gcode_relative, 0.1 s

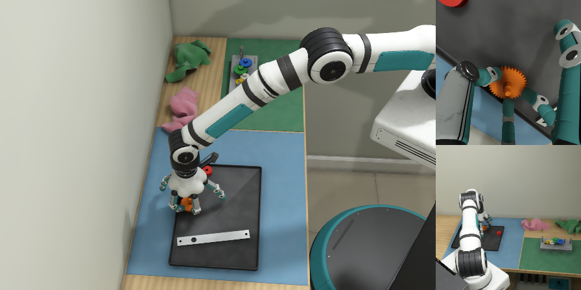R 521 514 33, 0 0 -100, -43 91 0, 41, tips 0 -28 146, 89 -29 145, 17 23 147, -17 23 146, -88 -29 145. Camera -72 1106 1307, 40 -49 -78, -80 -60 -3

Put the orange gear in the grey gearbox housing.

G91 G1 X0.0 Y0.0 Z4.2 A0.0 B0.0 C0.0 S25.9
